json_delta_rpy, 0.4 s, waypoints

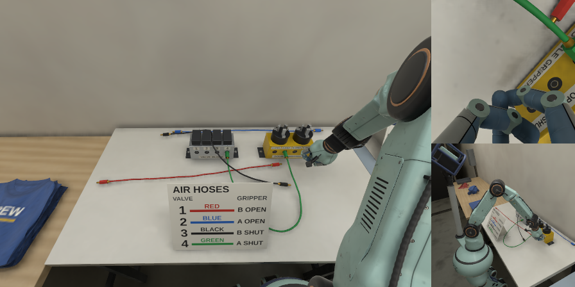R 411 -291 55, 29 -4 -96, 95 -10 29, 11, tips 0 28 102, 2 7 138, 1 -5 132. Base. Camera 49 193 670, 66 -15 -74, -22 -98 0

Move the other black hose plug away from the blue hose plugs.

{"arm": {"position": {"x": 0.1, "y": 0.3, "z": 0.3}, "rotation": {"roll": -0.1, "pitch": 0.0, "yaw": 0.0}, "grip": 0.20, "thumb": {"thumb_x": 0.0, "thumb_y": -0.8, "thumb_z": -1.3}, "index": {"index_x": 19.0, "index_y": 5.0, "index_z": 9.0}, "middle": {"middle_x": -14.0, "middle_y": 12.0, "middle_z": 11.0}}}
